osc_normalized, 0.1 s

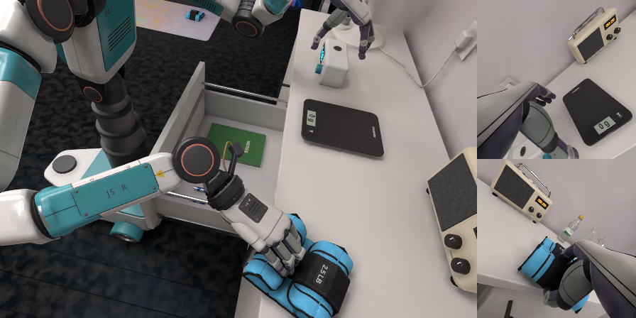R 554 -391 261, 35 -14 -93, 86 -34 38, 57, tips 16 19 121, 21 91 122, 4 91 123, -13 92 120, -27 89 104. L 621 55 419, 0 0 -100, -100 0 0, 93, tips 15 10 122, 21 -103 119, 4 -105 123, -13 -106 119, -28 -101 98. Camera 471 -587 738, -4 61 -79, 97 20 11

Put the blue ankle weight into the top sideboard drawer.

[0.002, 0.001, 0.016, 0.000, 0.000, 0.000, 0.16, 0.000, 0.000, 0.000, 0.000, 0.000, 0.000, 0.000, 0.000, 0.000, 0.000, 0.000, 0.000, 0.000, 0.000, 0.000, 0.000, 0.001, 0.000, 0.000, 0.000, 0.000, -1.00, 0.000, 0.000, 0.000, 0.000, 0.000, 0.000, 0.000, 0.000, 0.000, 0.000, 0.000, 0.000, 0.000, 0.000, 0.000]
